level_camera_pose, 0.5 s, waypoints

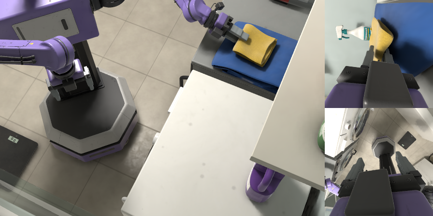R -305 1151 593, 0 100 0, -94 0 -33, 94. L 256 1356 901, 85 32 -41, -29 95 14, 30. Camera 1448, -3 91 42, 100 3 0
R424788398500600500406500467094 L564839475585532459471595514030

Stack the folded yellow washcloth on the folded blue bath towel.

L563837476586533462470594514042
